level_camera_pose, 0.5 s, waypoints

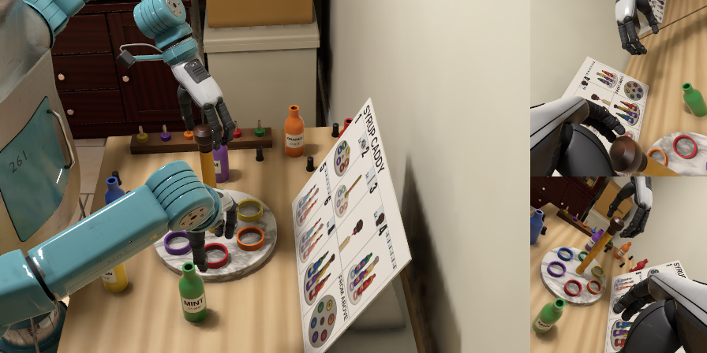R -108 779 773, 0 100 0, 33 0 94, 59, tips 15 10 124, 21 84 125, 4 84 125. L -137 765 1049, -1 100 1, -73 -1 68, 62, tips 15 -9 124, 24 -85 126, 6 -85 125. Base. Camera 1026, -2 64 77, 100 4 0
R473695443500600500533500594059t500500500i500500500m500500500 L466691512499600501427499568062t500500500i500500500m500500500 B500500500

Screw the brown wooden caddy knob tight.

R473695443500600500533500594060t500501500 L466691512500600500402500480062
